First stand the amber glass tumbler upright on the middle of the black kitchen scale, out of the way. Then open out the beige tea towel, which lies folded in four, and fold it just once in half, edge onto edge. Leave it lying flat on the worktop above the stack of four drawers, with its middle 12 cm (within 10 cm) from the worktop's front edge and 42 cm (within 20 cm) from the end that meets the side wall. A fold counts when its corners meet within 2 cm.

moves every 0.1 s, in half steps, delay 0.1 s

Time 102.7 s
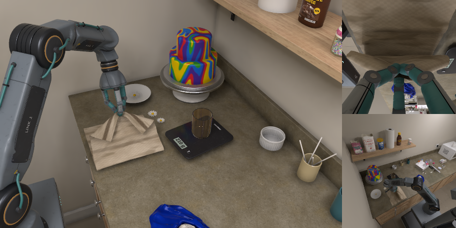C539 R456681481516591462598480493000t500496648i504505649m490506647e420594437

hold
hold
hold
hold
hold
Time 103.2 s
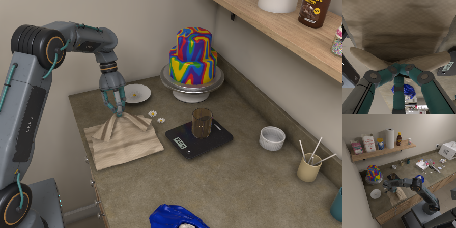C539 R456681482516591463598480493000t500496648i504505649m490506647e420594437

hold
hold
hold
hold
hold
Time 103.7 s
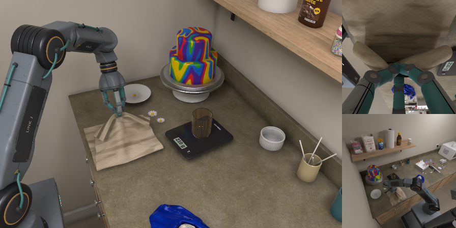C539 R456681482516591463598480493000t500496648i504505649m490506647e420594437

hold
hold
hold
hold
hold
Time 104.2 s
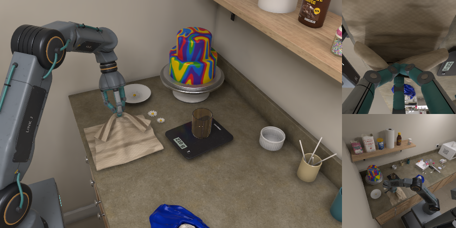C539 R456681482516591463598480493000t500496648i504505649m490506647e420594437

hold
hold
hold
hold
hold
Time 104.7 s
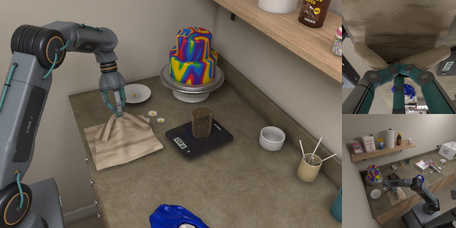C539 R456681482516591463598480493000t500496648i504505649m490506647e420594437

hold
hold
hold
hold
hold
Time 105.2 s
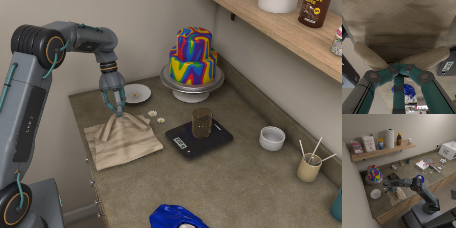C539 R456681482516591463598480493000t500496648i504505649m490506647e420594437

hold
hold
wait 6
R498492502
R496484509
R494478511
